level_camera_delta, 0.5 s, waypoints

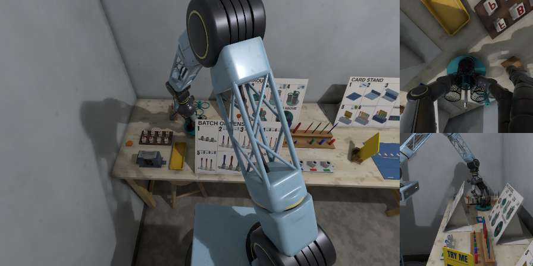R -59 780 661, 12 98 13, -72 0 70, 44, tips 0 -35 176, 30 95 176, 0 32 178, -30 95 175. Camera 897, 0 81 59, 100 0 0

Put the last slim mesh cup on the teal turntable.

R501507500500500500485t500507499m500489497
